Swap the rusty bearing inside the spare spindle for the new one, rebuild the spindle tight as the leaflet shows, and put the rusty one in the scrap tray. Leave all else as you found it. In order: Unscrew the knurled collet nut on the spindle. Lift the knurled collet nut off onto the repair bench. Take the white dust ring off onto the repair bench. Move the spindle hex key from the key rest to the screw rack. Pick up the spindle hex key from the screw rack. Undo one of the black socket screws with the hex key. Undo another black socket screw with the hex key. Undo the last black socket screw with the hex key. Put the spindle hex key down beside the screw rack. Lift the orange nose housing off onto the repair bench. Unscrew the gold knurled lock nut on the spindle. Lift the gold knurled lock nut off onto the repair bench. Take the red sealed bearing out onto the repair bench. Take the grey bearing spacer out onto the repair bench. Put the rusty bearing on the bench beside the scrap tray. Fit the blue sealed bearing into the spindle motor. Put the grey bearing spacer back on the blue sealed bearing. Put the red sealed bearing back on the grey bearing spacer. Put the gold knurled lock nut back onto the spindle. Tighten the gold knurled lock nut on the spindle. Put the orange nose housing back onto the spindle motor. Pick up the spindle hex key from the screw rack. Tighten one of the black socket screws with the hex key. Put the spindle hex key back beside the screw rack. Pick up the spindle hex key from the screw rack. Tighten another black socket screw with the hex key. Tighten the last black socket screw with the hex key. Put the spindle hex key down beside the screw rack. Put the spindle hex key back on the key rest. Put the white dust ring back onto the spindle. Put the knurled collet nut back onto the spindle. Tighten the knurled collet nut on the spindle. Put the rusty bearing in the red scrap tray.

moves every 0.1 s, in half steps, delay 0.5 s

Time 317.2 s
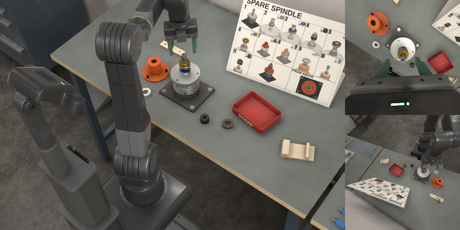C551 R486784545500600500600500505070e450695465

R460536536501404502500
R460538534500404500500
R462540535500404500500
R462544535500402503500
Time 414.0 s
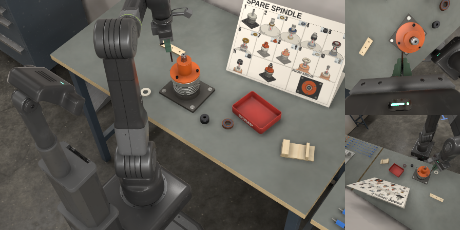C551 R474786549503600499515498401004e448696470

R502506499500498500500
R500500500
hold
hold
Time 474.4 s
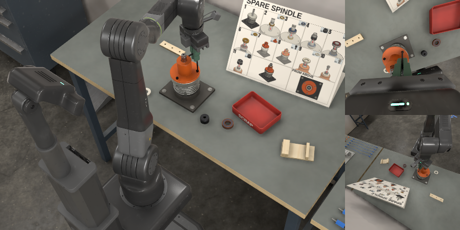C551 R497790542500600500545500411004e454696468

R504508502500614500500
R504508502500616500500
R506508500500616500500
R504508499500616500500
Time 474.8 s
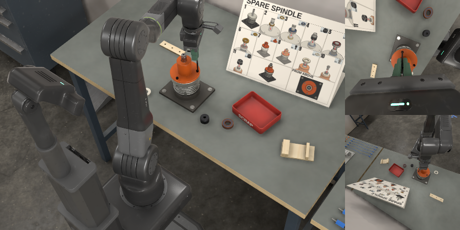C551 R497790543500600500464500407004e454696469

R504508499500616500500
R503508497500614500500
R505508496500614500500
R503508495500616500500
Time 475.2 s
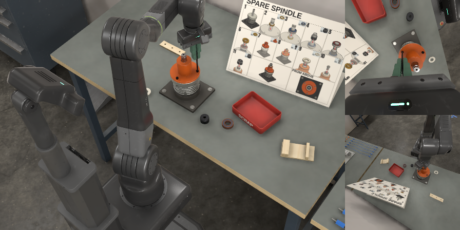C551 R497790544500600500411500455004e454696470

R503508495500616500500
R502508493500614500500
R500508494499614498500
R500508494499616498500
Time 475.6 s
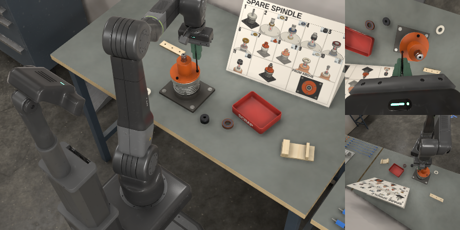C551 R498790544500600500412500547004e454696470

R499508493499616498500
R498508494500616500500
R498508494500614500500
R496508495500614500500
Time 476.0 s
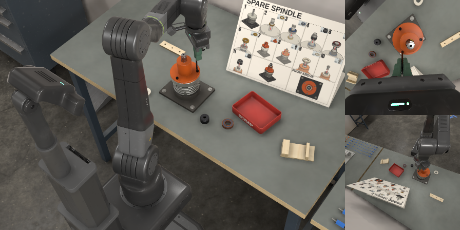C551 R499790543499600500476499597004e455696470

R496508495499616498500
R495508497497616500500
R496508498498608501500
R496508498500568500500
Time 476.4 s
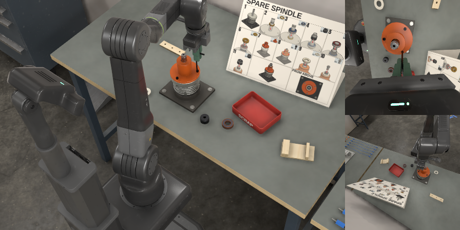C551 R499790542500600500548500587004e454696469

hold
hold
R500508500498502501500
hold
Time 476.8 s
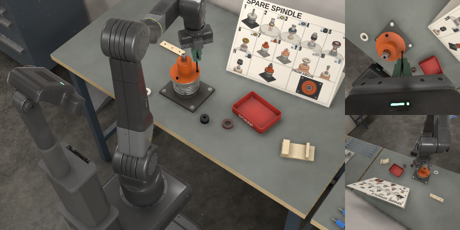C551 R498790541500600500599500512004e454696468

hold
R499500498
R499494498500498500500
R500492497500488500500
